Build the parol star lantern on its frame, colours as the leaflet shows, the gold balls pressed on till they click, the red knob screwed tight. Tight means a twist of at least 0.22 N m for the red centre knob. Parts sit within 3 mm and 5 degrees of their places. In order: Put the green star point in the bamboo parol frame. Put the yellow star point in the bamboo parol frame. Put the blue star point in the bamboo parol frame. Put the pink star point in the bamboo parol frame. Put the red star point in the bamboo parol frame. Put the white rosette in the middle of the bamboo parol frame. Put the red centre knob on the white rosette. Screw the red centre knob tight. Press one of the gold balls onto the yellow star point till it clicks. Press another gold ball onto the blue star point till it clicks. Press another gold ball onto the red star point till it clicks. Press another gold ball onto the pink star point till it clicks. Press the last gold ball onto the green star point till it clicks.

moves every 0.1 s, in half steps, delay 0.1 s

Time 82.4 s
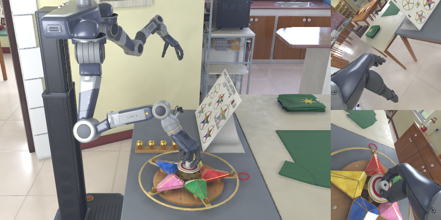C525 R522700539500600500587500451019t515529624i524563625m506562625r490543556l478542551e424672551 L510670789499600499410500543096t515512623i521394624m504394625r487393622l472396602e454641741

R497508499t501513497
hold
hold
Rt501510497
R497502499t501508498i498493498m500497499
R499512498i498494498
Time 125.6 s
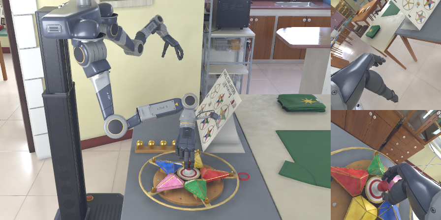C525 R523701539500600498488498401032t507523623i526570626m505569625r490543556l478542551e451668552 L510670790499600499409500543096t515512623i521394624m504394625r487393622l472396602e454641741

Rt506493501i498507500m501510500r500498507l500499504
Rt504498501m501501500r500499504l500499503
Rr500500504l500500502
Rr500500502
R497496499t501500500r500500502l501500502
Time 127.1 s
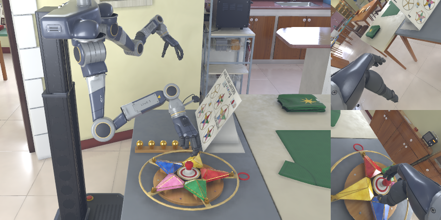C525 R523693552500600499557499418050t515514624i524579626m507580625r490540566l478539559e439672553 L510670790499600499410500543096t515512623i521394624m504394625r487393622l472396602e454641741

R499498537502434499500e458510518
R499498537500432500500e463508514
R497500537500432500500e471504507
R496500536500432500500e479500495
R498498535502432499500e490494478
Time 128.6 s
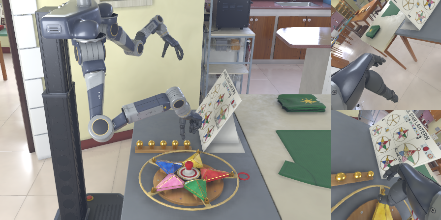C525 R524692584500600500557500582050t515514624i524579626m507580625r490540566l478539559e440662535 L510670789499600499410500543096t515512623i521394624m504394625r487393622l472396602e454642741

R500500539502434499500e572462488
R500504539502434499500
R500508539500434500500
R500514539500438500500
R498516535500446500500
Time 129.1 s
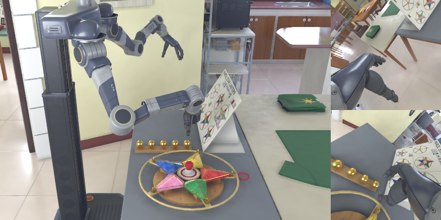C525 R525694595500600500498500600050t515514624i524579626m507580625r490540566l478539559e459652533 L510670789499600499410500543096t515512623i521394624m504394625r487393622l472396602e454642741

R497518527500462500500
R497516516500476500500
R497510508
hold
R497500497502500499500
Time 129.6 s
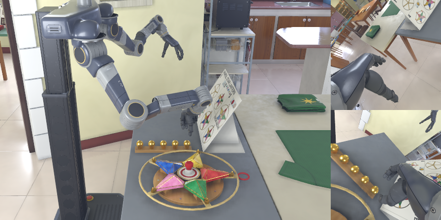C525 R524697601499600500472500596050t515514624i524579626m507580625r490540566l478539559e469649539 L510670790499600499410500543096t515512623i521394624m504394625r487393622l472396602e454642741

hold
hold
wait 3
R499500496
hold
hold
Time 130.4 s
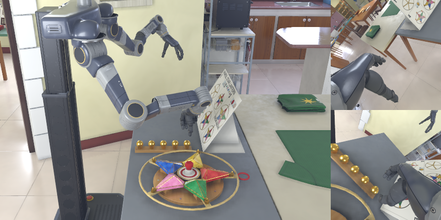C525 R524698601500600500472500596050t515514624i524579626m507580625r490540566l478539559e469650539 L510670790499600499410500543096t515512623i521394624m504394625r487393622l472396602e454642741

hold
R497520499
R499542498e500506506
R499556498e500508511
R499558496
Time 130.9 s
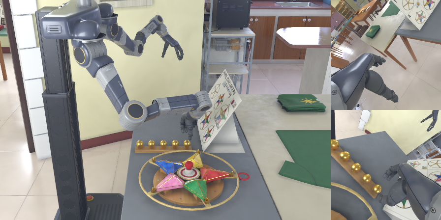C525 R525704600500600500472500596050t515514624i524579626m507580625r490540566l478539559e469651540 L510670790499600499410500543096t515512623i521394624m504394625r487393622l472396602e454642741

R497546499
R497530499499500498500
R497516499
R497508499t500504500i500496500m500496500
R499504498500500500500t500512500i500488500m500489500
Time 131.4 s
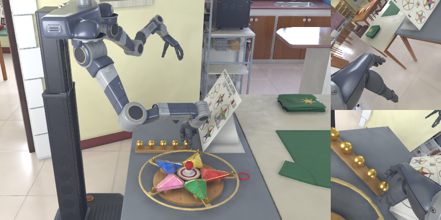C525 R525713601500600500472500596050t515514624i524579626m507579625r490540566l478539559e468653542 L510670790499600499410500543096t515512623i521394624m504394625r487393622l472396602e454642741

Rt500512500i500488500m500489500
Rt500511500m500489500
Rt500503500i500494500m500496500
Rt500499500i500498500
Rt502516495i499492497m499494497r500500499l501500499
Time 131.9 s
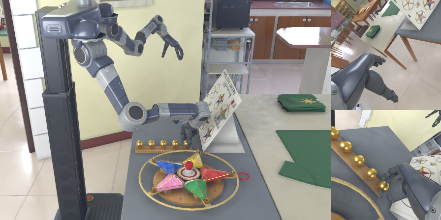C525 R525714601500600500472500596026t515525625i524566626m507566625r490540566l478539559e468653543 L510670790499600499410500543096t515512623i521394624m504394625r487393622l472396602e454642741

Rt504532488i498485495m499487494r500500497l501500497
R497498497
R497486497t503527490r500500497l501500497
R497470497i497485495m500487495r500500497
R497454499t502525491m500488496r500500497l500500498
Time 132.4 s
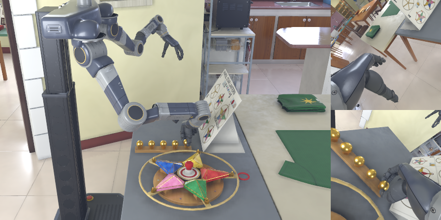C525 R524712600500600500472500596022t515529624i525565625m506565624r490540562l479540556e468653542 L510670790499600499410500543096t515512623i521394624m504394625r487393622l472396602e454642741

R497448499t502524491r500500497l500500498
R499456498t502523492i498486496m499489496r500500497l500500498
R499470498t502521493i498487496m499490496l500501498e510486492
R497486499i498488496r500501498l500501498
Rt502519494
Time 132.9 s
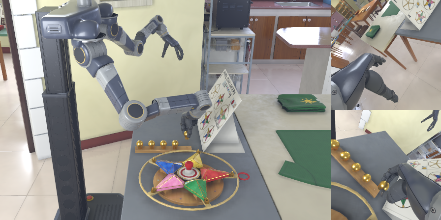C525 R525701600500600500472500596022t515529624i524565625m506565625r491540558l479540552e469650540 L510670790499600499410500543096t515512623i521394624m504394625r487393622l472396602e454642741

Rm500491497l500501499
Rr499501499
R499496496500502500500
R503482490500510500500t502521493m500490496r499502499
R508468482500518500500
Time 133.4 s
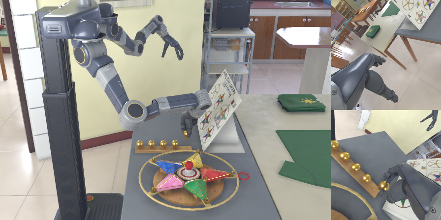C525 R524701600500600500473500596022t515528624i524565625m506565625r490541557l478541551e468650539 L510670790499600499410500543096t515512623i521394624m504394625r487393622l472396602e454642741

R514456469500532500500t502523492i497487496
R517452461500546500500t502524492m500489496
R517460459502554499500i498486496
R517472459502558499500e459508477
R518488463500562500500e459510483
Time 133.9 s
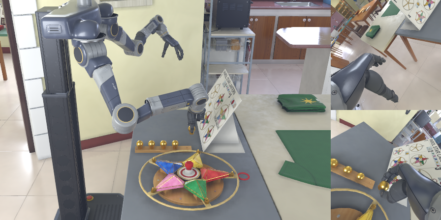C525 R529690591500600500512500599022t515528624i524565625m506565625r490542556l478541551e462651534 L510670789499600499410500543096t515512623i521394624m504394625r487393622l472396602e454642741

R517502466500560500500
R517518461499556498500t503522493i497487496m500490496
R519532459499550498500
R511542468500534500500t502521493i498488496
R506542481500516500500m500491496
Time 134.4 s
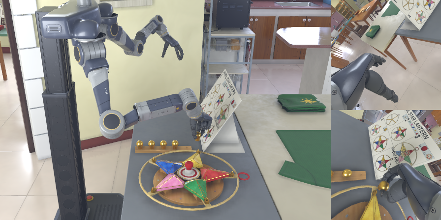C525 R534694581500600500560500580022t515528624i524565626m506565625r490542556l478541551e450656532 L510670790499600499410500543096t515512623i521394624m504394625r487393622l472396602e454641741

R500532489499506498500
R498520494
R497512499
R498506501
hold
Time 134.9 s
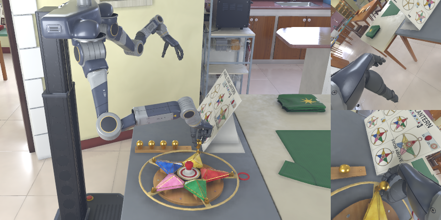C525 R535701580501600500563499578022t515528624i524565625m506565624r490542556l478541551e447659535 L510670789499600499410500543096t515512623i521394624m504394625r487393622l472396602e454641741

R499500498
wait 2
R499500498
R500504500
R500508500
R498512501
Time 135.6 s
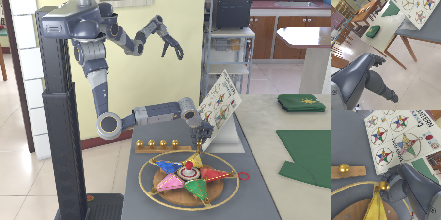C525 R535702580501600500563499578022t515528624i524565625m506565624r490542556l478541551e447659535 L510670789499600499410500543096t515512623i521394624m504394625r487393622l472396602e454641741

R497512499
R497512499e503498497
hold
Rt503521494i497487496m500490497
hold
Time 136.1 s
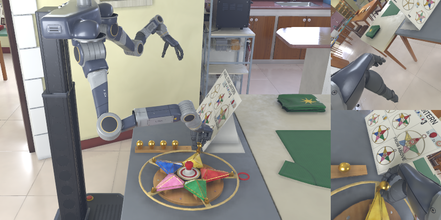C525 R535705580501600500563500578019t514530623i524564625m506564624r489543556l478541551e447660535 L510670789499600499410500543096t515512623i521394624m504394625r487393622l472396602e454642741

hold
R497506499t503520494i498488497m500491497
R497512499t503519494i498489497m500492497
R497510497t502517495m500493497
R497508499t502515496i498490497m500493498
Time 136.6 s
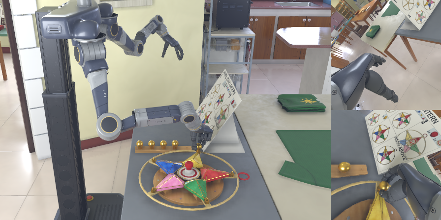C525 R535706580501600500563499578022t515528624i524565626m506564625r489543556l478541551e447660536 L510670790499600499410500543096t515512623i521394624m504394625r487393622l472396602e454642741

R497508499t502514496i498491497m500494498
hold
R497502499t502516496
R499498498t502520494i498489497m500492497
R499496498t502523493i498488496m500491497
R499492498
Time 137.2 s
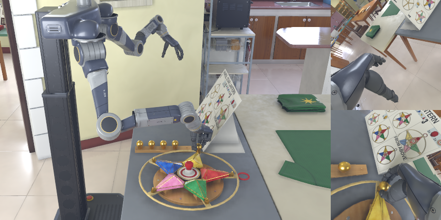C525 R535706580501600500563499578022t515527624i523564625m506564625r489543556l478541551e447660536 L510670790499600499410500543096t515512623i521394624m504394625r487393622l472396602e454642741

hold
Rt502521493
hold
Rt502520494i498489497m500492497
Rt502519494m500493497
R497502499t502519495
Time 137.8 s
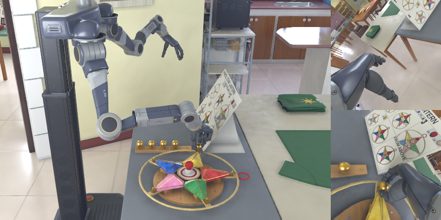C525 R535705580501600500563499578022t515527624i523564625m506564625r489543556l478541551e447660535 L510670789499600499410500543096t515512623i521394624m504394625r487393622l472396602e454642741

R497506499t501514497i499492498m500495498
Rt500505499i500497499m500498499
Rt500499500i500501500m500501500
Rt500498500i499502500m500502500
R497498499t500497500i499503500m500503500
R497478499t500496500i500504500m500504500
R494456502500494500500t500490499i500512499m500512500r500499502l500500503
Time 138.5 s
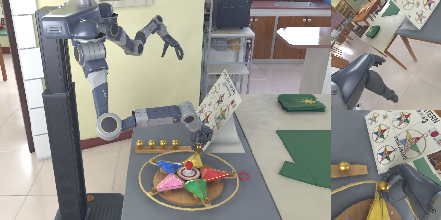C525 R535706580501600500563499578028t515524625i523567626m506567625r489543556l478541551e447660536 L510670790499600499410500543096t515512623i521394624m504394625r487393622l472396602e454642741

R477442517500478500500t500491500i500511500r500498506l500499503
R459440533501460502500i500508500m500508500r500500505l501498506
R449456541501444502500r500500503e524474484
R444480545500436500500r500500502l500500503e528478489
R444496543500432500500r500500502l500500502
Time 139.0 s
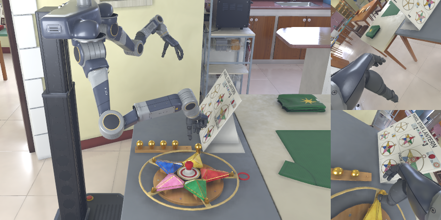C525 R528693586500600500540500592050t515514625i523579626m506579625r490542562l479539557e451656532 L510670790499600499410500543096t515512623i521394624m504394625r487393622l472396602e454641741

R446504538501434502500r500500502
R450512538501440502500r500500502
R452518537501446502500l501500501
R461522528500462500500
R472524517500478500500r500499501
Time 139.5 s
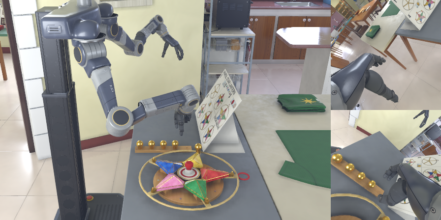C525 R514695598500600500482500598050t515514625i524579626m506579625r490541565l478539559e458653533 L510670790499600499410500543096t515512623i521394624m504394625r487393622l472396602e454642741

R484514508500490500500
hold
R499500498
R499500498
R499502498
R497520499e501500502
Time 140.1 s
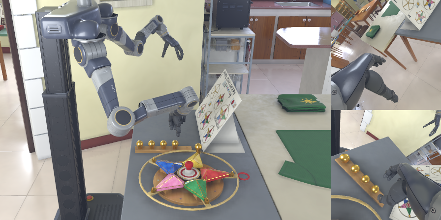C525 R511698600500600500472500596050t515514625i524579626m506579625r490540566l479539560e458654535 L510670790499600499410500543096t515512623i521394624m504394625r487393622l472396602e454642741

R497540497
R499554496
R499556498
R497544499
R497528499500500500500
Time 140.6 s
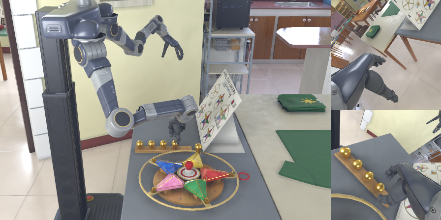C525 R511709600500600500472500596050t515514625i524579626m506579625r490540566l479539560e456657537 L510670790499600499410500543096t515512623i521394624m504394625r487393622l472396602e454642741

R498516501
R498508501t500504500i500496500m500496500
Rt500512500i500488500m500488500
R499502498t500512500i500488500
Rt500512500i500489500m500489500
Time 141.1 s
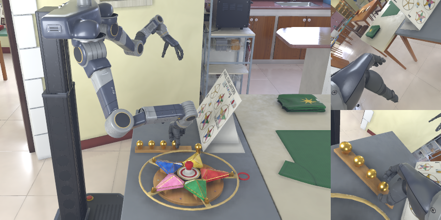C525 R511714600500600500472500596041t515519625i524574626m506574625r490540566l479539560e456658538 L510670790499600499410500543096t515512623i521394624m504394625r487393622l472396602e454642741

Rt501510498i500494499m500495499l500500499
Rt503525491i498488496m500489495r500500497l500500498
Rt505538482i497481492m500483491l501500497
Rt504535484m499484493r500500497
R497496499t504535485i497479493m499483493r500500497l501501498
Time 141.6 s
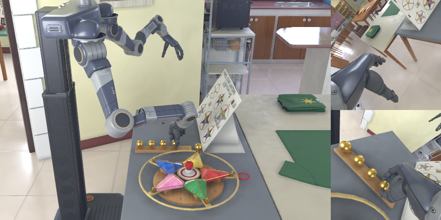C525 R511714600500600500472500596022t515529624i523566625m506565624r490540563l479539558e456658538 L510670790499600499410500543096t515512623i521394624m504394625r487393622l472396602e454642741

R497484499t504533485i498480493l500500498
R497470497t503531487i498481494m500485494r500500497l500500498
R497456497t503528489i498483495m500487495l500500498e510484486
R497448497t502525491i497485495m500488495r500501497l500501498
R497458497t502522492i497486496m500489496l500501498
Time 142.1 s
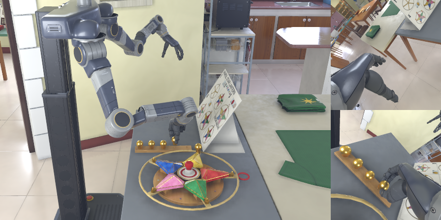C525 R511708600500600500472500596021t515529624i524566625m505565625r490540560l479540554e457656537 L510670790499600499410500543096t515512623i521394624m504394625r487393622l472396602e454642741

R497472499t501520493i498487496m500490496r500501498l500501498
R499486498t501518494i498488496m500491497r500501498l500501498
R499494498
Ri498489497r500501499
Rt502521493i498488496r500502499
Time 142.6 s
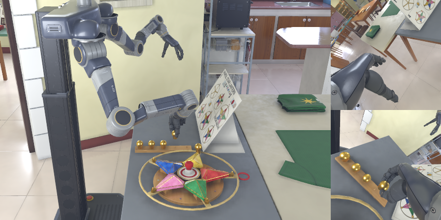C525 R511701600500600500472500596022t515528624i524565625m506565625r490542556l478542551e458655535 L510670790499600499410500543096t515512623i521394624m504394625r487393622l472396602e454642741

R496498495t502524492i498487496m500489496
R490484485500508500500i498486496
R480470471500518500500t502525491
R466456451500532500500
R455448432500546500500
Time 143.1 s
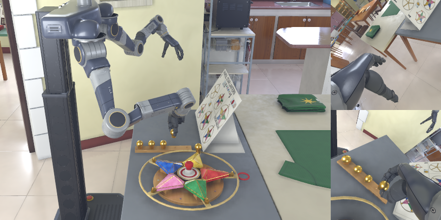C525 R508697596500600500481500598022t515529624i523566625m506565625r490543555l478542551e453655533 L510670790499600499410500543096t515512623i521394624m504394625r487393622l472396602e454642741

R449460423500556500500t502524492e381520485
R447476422500560500500e373522503
R448488426500562500500t502522493i498487496e373524525
R452496430501560502500e385520540
R467502453501542502500t502521493i499488496m500491496e422510532
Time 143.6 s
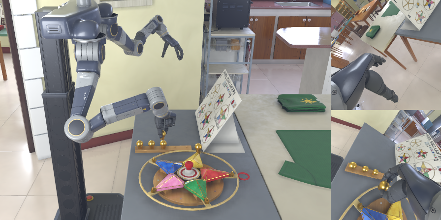C525 R495689576501600500535500594022t514528624i523565625m506565625r490543555l478542551e421661533 L510670789499600499410500543096t515512623i521394624m504394625r487393622l472396602e454642741

R484506474500522500500e459498511
R494508483497510499500t502520494e475456452
R492510484498508501500t502521493e478396393
R487510482501512502500t502522493m500490496e482382396
R484510480503514501500e482418441
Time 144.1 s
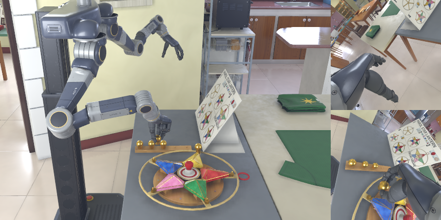C525 R491691569500600499552501585022t514528624i524565625m506565624r490543555l478542551e407652526 L510670790499600499410500543096t515512623i521394624m504394625r487393622l472396602e454641741

R487508483502512499500e482448470
R488508485500510500500e488450475
R488510485500510500500e492446473
R490526485499508498500e495458481
R490538485499506498500e498474488
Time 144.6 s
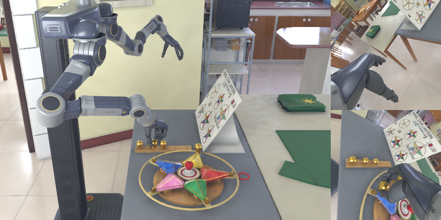C525 R488694565500600500561500579022t514528624i525565625m506565624r490543555l478542551e403634515 L510670790499600499410500543096t515512623i521394624m504394625r487393622l472396602e454641741

R494534489500504500500t503523492i497488496e503486492
R499522496e510490492
R500512500e512488491
R498506501i498487496e510488492
R497502499t503524492e506492493
